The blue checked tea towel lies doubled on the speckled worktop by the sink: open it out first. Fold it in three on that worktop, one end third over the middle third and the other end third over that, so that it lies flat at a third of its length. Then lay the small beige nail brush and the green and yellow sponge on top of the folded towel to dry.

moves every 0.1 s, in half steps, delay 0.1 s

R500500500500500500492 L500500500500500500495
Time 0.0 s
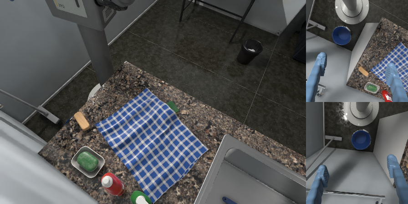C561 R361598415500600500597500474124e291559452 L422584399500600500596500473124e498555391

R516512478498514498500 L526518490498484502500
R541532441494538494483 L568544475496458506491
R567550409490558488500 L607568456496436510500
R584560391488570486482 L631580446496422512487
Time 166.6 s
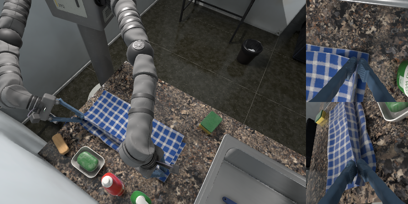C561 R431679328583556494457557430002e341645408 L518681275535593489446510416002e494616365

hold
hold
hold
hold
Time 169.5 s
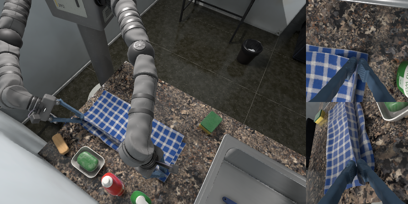C561 R431680328583556493456556430002e341646408 L518681275536593488446510416002e494617366

R486522478490500508500 L490524476488502492500
R486518478488500508500 L492518476486502492500
R488510482488500508500 L492512478488500496500
R488506486488500508514 L494508482490500498514
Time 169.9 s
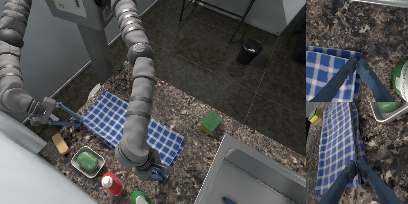C561 R429684325581558490455551427002e343645408 L516685271539590482446506416002e494619366

R492502492492500506508 L498504488494500500508
R494502496
hold
hold
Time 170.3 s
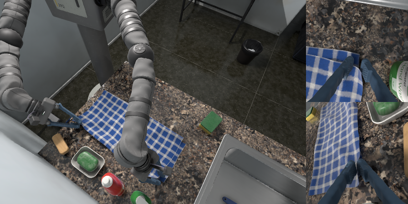C561 R428684323579560488453547425011e342645408 L516686269539590479446504416015e494620366

hold
R500498498498500502505 L500500500498500500505
R494496492490498508500 L494496492494500502500
R490492484482498516500e494490498 L486492486488500504500
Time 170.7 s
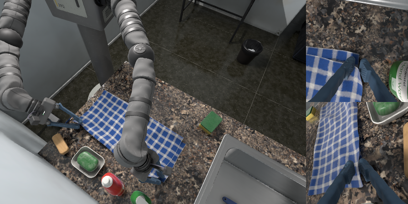C561 R428684323579560488453546425010e342645408 L516686269539590479446503416010e494620366

R488484478474496524500 L480486478482500506500
R490474476472496528500 L478476478478500506500
R492456478470496532500 L486460482478500506500
R494442482472498530500 L494442494482500504500
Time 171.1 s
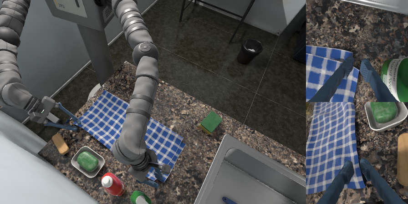C561 R426682320571568481450530419015e341642407 L513684266536588471446494416015e499620367

R494438488478504524500 L522428524494502504500
R494444490486510516500 L549422557504506506500
R492450488490514510500 L577430585512510508500
R490456484492516506508 L593444599516512510517
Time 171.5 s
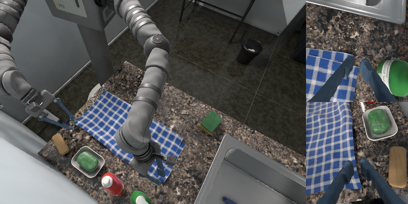C561 R425673318561574472445514418015e338635405 L517673270534588467445490417015e509615372

R484462478494518504500 L603458605518512510500
R478468472494518504522 L606466607518510510540
R476474466494518504500 L610472608518510510540
R473480464492516504535 L612480612516512512540
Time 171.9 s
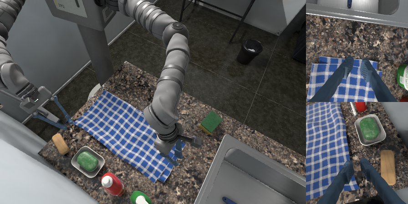C561 R423667315556574463437509423020e336631405 L532666286528592472440494420024e526611384

R473488460492516504500 L612488612516512512540
R471492458492516504514 L610494612516512512540
R471500458492518504500 L610500610516512510540
R471506458490518502506 L612506610516512510540
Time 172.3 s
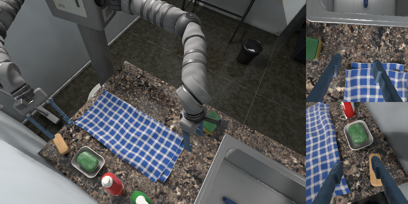C561 R418664309551574456431505428063e335629405 L550663303520595478435497424078e538611398

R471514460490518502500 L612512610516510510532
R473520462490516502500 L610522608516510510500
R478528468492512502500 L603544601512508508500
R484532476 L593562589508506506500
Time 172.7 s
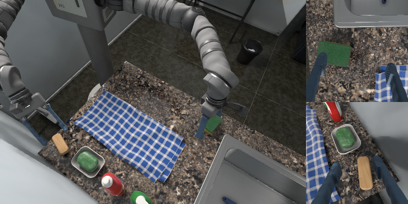C561 R414667302546572448424501435068e336630405 L567666320514598485431499428124e546613411

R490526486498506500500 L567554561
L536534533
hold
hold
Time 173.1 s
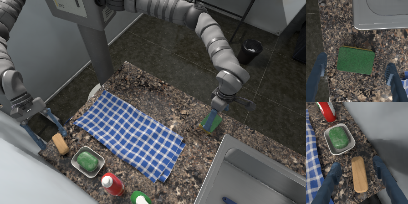C561 R412670300544571445422500437068e336632405 L577673330512598487429499429124e550614419

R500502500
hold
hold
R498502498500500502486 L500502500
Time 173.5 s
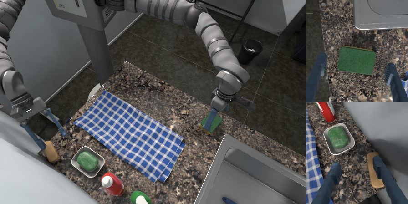C561 R412671300544571445422500437068e336632405 L578673330512598487430499429124e550614419

R480506488504500512500 L498508502
R460510479506502524500 L496516502
R446514475508504530500 L496526502
R446518475508504528500 L498534502
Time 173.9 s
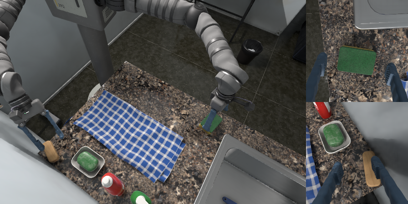C561 R409672298539575446422495437055e338630404 L577675330512598487430500429124e550614419

R460532483506504520500 L500542500
R478544490 L500546498
R492556498 L500546498
R498558500 L498544498
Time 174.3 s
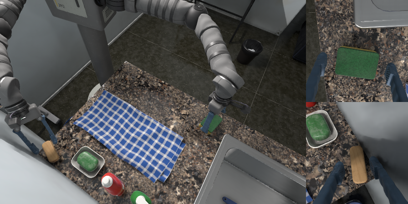C561 R403677295530580448422489438054e343626403 L577681330512598488430500429124e550615419

R502550502 L500536500
R502538502 L500530500
R500524500
hold
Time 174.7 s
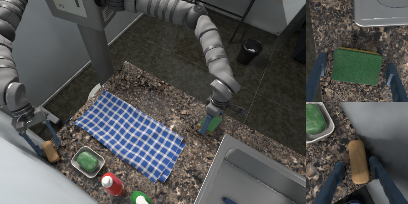C561 R403684296529580448422489439054e345630404 L577687330512598487430500429124e550615419

hold
R500502500500500500471 L500502500500500500460
L500500502500500500460
L500500500500500500460
L500500500
hold
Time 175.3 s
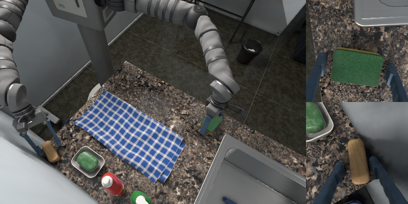C561 R403685295529580448422489439054e345631404 L577688330512598487430500429124e550615419

L500500500500500500462
hold
hold
hold
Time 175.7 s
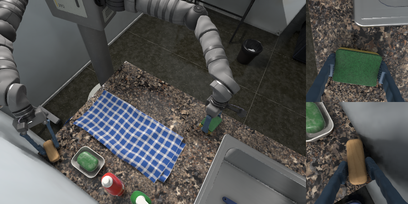C561 R403685295529580448422489439036e345631404 L577688330512598487430500429085e550615419

hold
R500496502 L500498500
R502476506 L500478500
R504450510e484482498 L500452500
